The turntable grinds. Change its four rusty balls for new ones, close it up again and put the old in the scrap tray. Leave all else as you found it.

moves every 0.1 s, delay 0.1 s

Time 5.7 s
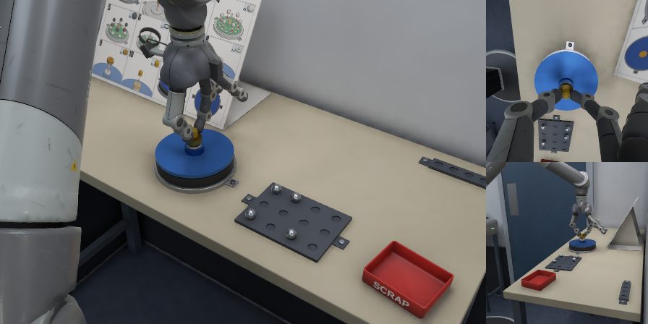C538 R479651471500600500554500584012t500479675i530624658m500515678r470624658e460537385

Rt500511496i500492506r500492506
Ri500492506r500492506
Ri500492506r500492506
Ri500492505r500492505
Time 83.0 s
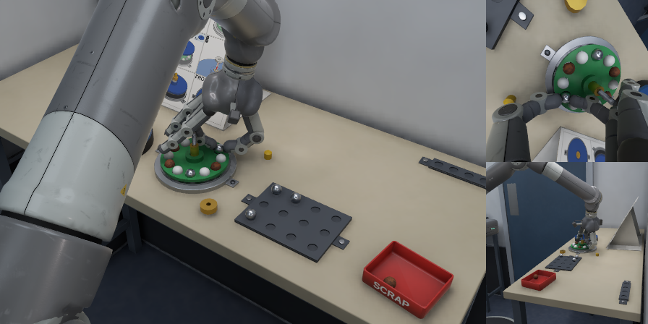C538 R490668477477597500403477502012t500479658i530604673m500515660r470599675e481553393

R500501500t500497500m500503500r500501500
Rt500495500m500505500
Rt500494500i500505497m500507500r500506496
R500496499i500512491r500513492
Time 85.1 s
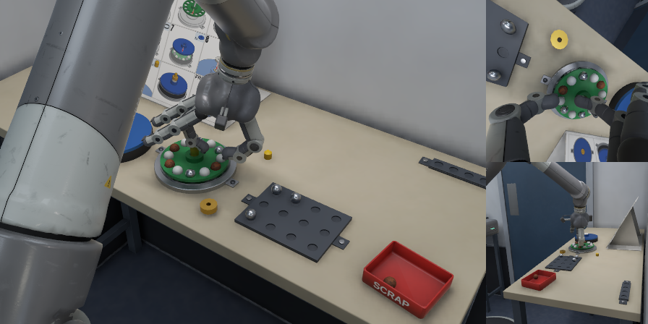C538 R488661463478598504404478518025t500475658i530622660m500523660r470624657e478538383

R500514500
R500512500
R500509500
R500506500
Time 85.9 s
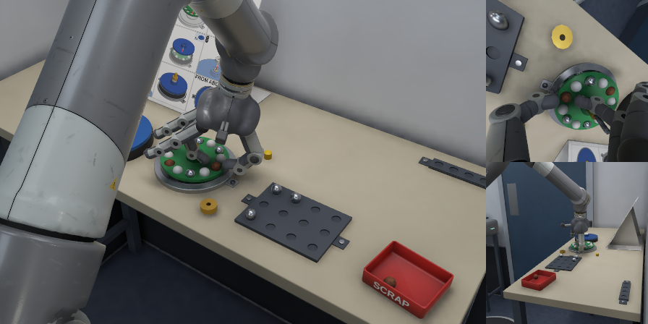C538 R489668464478598504404478518025t500475658i530622660m500523660r470624657e479542385

Rt500505500
Rm500495500
Rt500503500m500495500
Rt500503500m500495500
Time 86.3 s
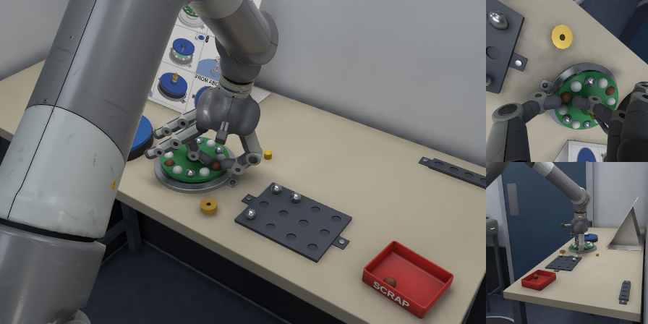C538 R488668464478598504404478518016t500479657i530621660m500518660r470624657e479542385

Rt500503500m500495500
Rt500499500m500499500
R500501500t500501499i500502498m500496498r500499501
Rt500503498i500498501m500493496r500495504
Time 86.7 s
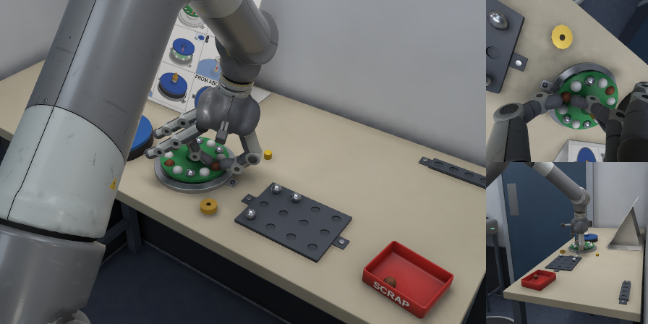C538 R488668464478598504404478518013t500480658i530621660m500516661r470624657e479542385

Rt500504497i500494504m500492495r500492506
Ri500493505r500493506
Rt500506497i500496503m500490495r500492506
Ri500499501m500491496r500492506
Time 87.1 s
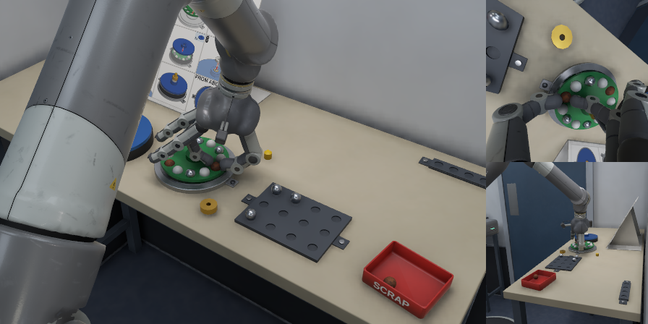C538 R488668464478598504404478518013t500480658i530611668m500515660r470618663e479542385

Ri500501499r500492506
Ri500501499r500492505
R500500500
R500497500
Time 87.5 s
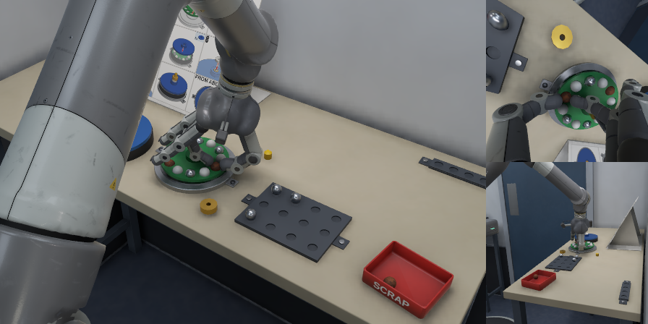C538 R488668464478598504404478518012t500480658i530606672m500515660r470609670e479542385

R500493500i500503498m500490495r500496502
R500490500r500495503
R500488500
R500487500
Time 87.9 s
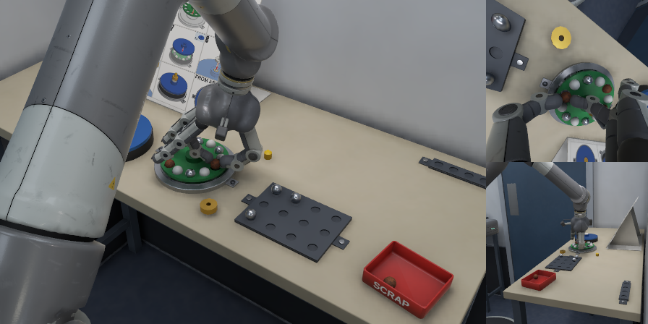C538 R488666464478598504404478518012t500480658i530604673m500515660r470602673e479540384

R500487500
R500492500
hold
hold
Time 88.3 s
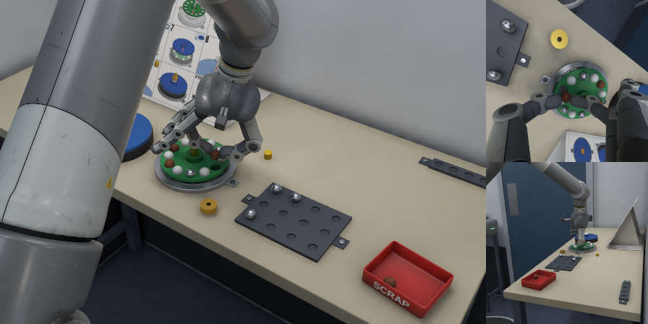C538 R488661464478598504404478518012t500480658i530604673m500515660r470600675e478538383

R502489499500501500500
R506477495500503500500
R517476486500504500500
R529483478500505500500e504486483
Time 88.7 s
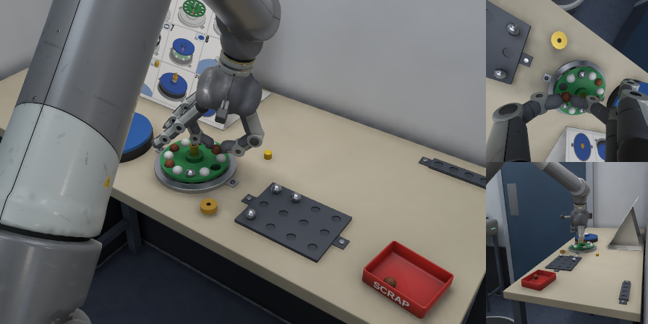C538 R490656463478598504404478520012t500480658i530604673m500515660r470600675e478536380

R537492472500507500500
R540499469499508500500
R541501468499508499500
R542502469499509499500
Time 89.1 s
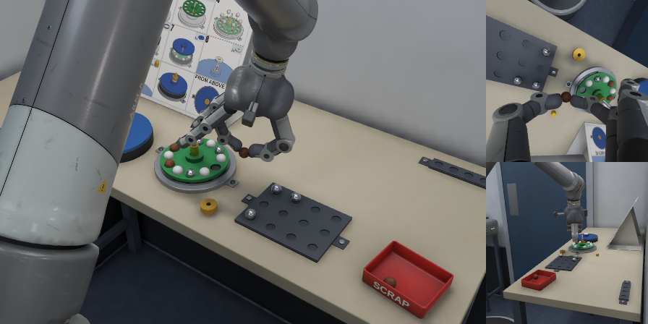C538 R505652451479598507407478529012t500480658i530604673m500515660r470600675e482530373

R541502468500510499500
R541502468500510499500
R541502469499510499500
R541502469499510499500e511499492
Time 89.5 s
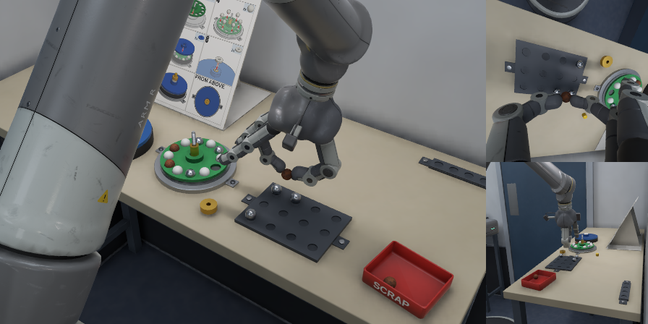C538 R523653437482598509412480543012t500480658i530604673m500515660r470600675e487528366

R541502469499510499500e511500492
R541502469499510499500e513501491
R542502468499509499500e514502491
R541502468499508499500e515503492
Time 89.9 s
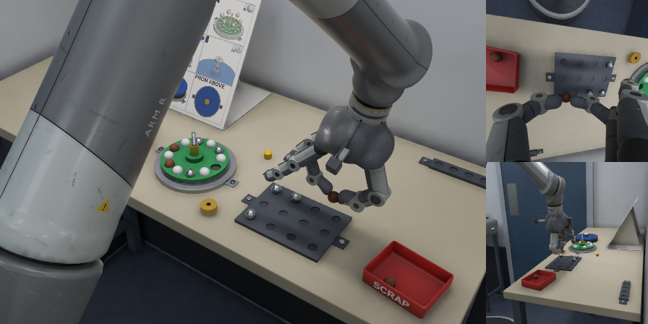C538 R541654423485598511420481556012t500480658i530604673m500515660r470600675e493528362

R541502469500508499500e516505492
R539504470500507499500
R534508474499506499500
R527512479499505499500
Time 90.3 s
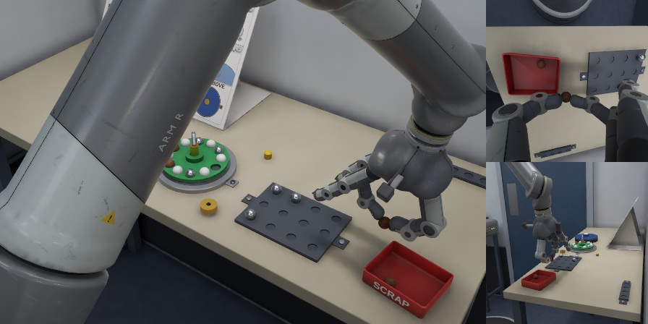C538 R559655409487598512427482565012t500480658i530604673m500515660r470600675e500530358

R516514488
R507514495500501500500
R502508499
hold
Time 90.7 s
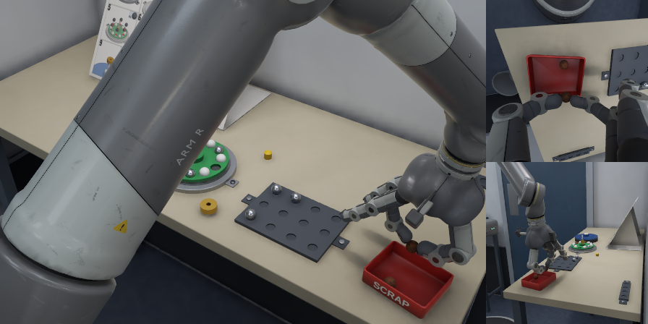C538 R568661403487598512430483569012t500480658i530604673m500515660r470600675e506534357

hold
hold
R500507500
R499513499
